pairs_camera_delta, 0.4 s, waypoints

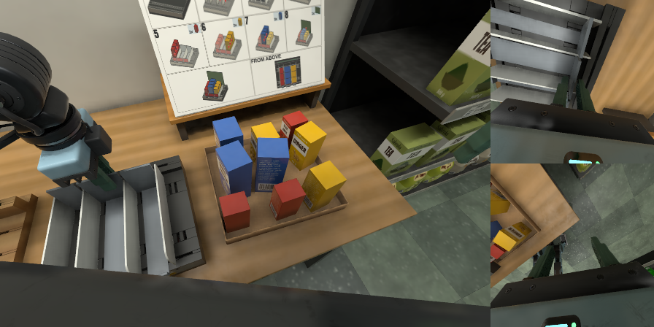R 364 -12 305, 0 58 81, 100 7 -5, 70. L -258 29 392, 0 58 81, -34 -76 55, 17. Base. Camera 1274, 0 -58 -81

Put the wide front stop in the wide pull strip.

R: position x=+0 y=+0 z=+0 rotation rx=-0.2 ry=+0.1 rz=-0.1 | L: position x=+0 y=-3 z=-4 rotation rx=+0.3 ry=+0.0 rz=+0.0 grip=+7 | base forward=+0 left=+0 turn_left=+0.0
